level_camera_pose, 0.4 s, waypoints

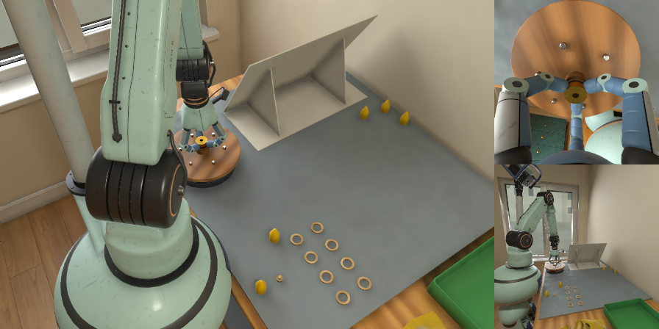R -124 760 717, 0 100 0, 30 0 -95, 24, tips 0 -21 131, 16 10 132, -17 10 132. Base. Camera 844, -1 76 65, 100 1 0
R469690429500600500530500405024t500500500i500500500m500500500 B500500500

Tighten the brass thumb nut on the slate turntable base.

R469689429500600500532500405017t500499500i499500500m501500500
